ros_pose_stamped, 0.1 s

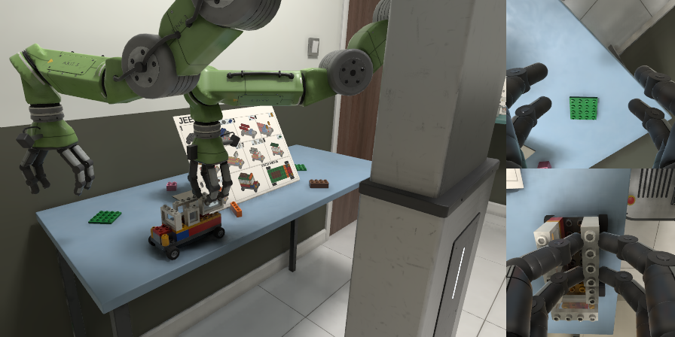R 322 117 110, 3 -3 -100, -100 -2 -3, 9, tips 19 -12 146, 18 13 146, -18 13 145, -18 -12 146. L 520 380 150, 1 0 -100, 73 69 0, 80, tips 18 48 147, 18 -47 147, -18 -48 147, -18 48 147. Base. Camera -265 538 413, 69 -66 -31, -69 -72 0
right_pose: {position: {x: 0.3217, y: 0.1171, z: 0.1103}, orientation: {x: -0.713, y: 0.700, z: -0.019, w: 0.001}}
right_gripper: {position: 0.0095}
right_thumb: {thumb_x: 0.0185, thumb_y: -0.0124, thumb_z: 0.1458}
right_index: {index_x: 0.0184, index_y: 0.0131, index_z: 0.1460}
right_middle: {middle_x: -0.0184, middle_y: 0.0130, middle_z: 0.1455}
right_ring: {ring_x: -0.0184, ring_y: -0.0125, ring_z: 0.1459}
left_pose: {position: {x: 0.5205, y: 0.3802, z: 0.1504}, orientation: {x: 0.397, y: 0.918, z: 0.001, w: 0.002}}
left_gripper: {position: 0.0795}
left_thumb: {thumb_x: 0.0180, thumb_y: 0.0481, thumb_z: 0.1466}
left_index: {index_x: 0.0184, index_y: -0.0475, index_z: 0.1466}
left_middle: {middle_x: -0.0184, middle_y: -0.0479, middle_z: 0.1468}
left_ring: {ring_x: -0.0184, ring_y: 0.0476, ring_z: 0.1465}
base: {forward: 0.0000, left: 0.0000, turn_left: 0.000}

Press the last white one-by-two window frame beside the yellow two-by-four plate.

right_pose: {position: {x: 0.3219, y: 0.1201, z: 0.1076}, orientation: {x: -0.712, y: 0.702, z: -0.019, w: 0.001}}
right_gripper: {position: 0.0000}
right_thumb: {thumb_x: 0.0185, thumb_y: 0.0034, thumb_z: 0.1380}
right_index: {index_x: 0.0184, index_y: -0.0116, index_z: 0.1331}
right_middle: {middle_x: -0.0184, middle_y: -0.0117, middle_z: 0.1327}
right_ring: {ring_x: -0.0184, ring_y: 0.0107, ring_z: 0.1348}
left_pose: {position: {x: 0.5206, y: 0.3804, z: 0.1502}, orientation: {x: 0.397, y: 0.918, z: 0.001, w: 0.002}}
left_gripper: {position: 0.0796}
left_thumb: {thumb_x: 0.0180, thumb_y: 0.0483, thumb_z: 0.1466}
left_index: {index_x: 0.0184, index_y: -0.0478, index_z: 0.1466}
left_middle: {middle_x: -0.0184, middle_y: -0.0483, middle_z: 0.1468}
left_ring: {ring_x: -0.0184, ring_y: 0.0471, ring_z: 0.1465}
base: {forward: -0.0001, left: 0.0001, turn_left: 0.000}
